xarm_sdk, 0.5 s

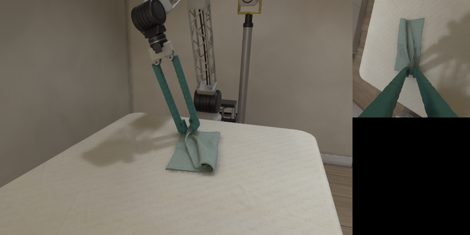R 802 102 879, -6 34 -94, 15 -93 -35, 16. Camera 1768 397 1237, -90 -32 -31, -34 94 0
arm.set_servo_cartesian([802.2, 102.1, 879.4, -159.7, -0.1, 9.4])
arm.set_gripper_position(73)

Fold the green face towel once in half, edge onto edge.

arm.set_servo_cartesian([817.7, 84.3, 915.0, -160.8, 0.0, 9.3])
arm.set_gripper_position(198)
